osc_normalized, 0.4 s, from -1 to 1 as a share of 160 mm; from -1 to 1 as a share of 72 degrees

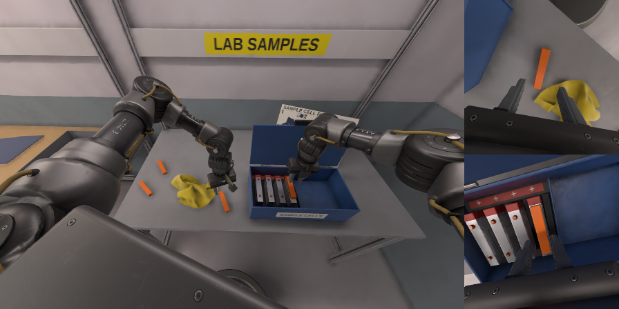R 590 -85 971, 0 0 -100, 34 -94 0, 31. L 449 206 920, -1 0 -100, -66 75 0, 56. Base. Head 22 47. Camera 124 31 1552, 63 25 -73, 37 -93 0

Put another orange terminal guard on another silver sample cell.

[0.000, 0.000, 0.000, 0.000, 0.000, 0.000, 0.44, 0.008, 0.010, -0.139, 0.002, -0.002, 0.004, -0.02, 0.000, 0.000, 0.000, 0.000, 0.000]
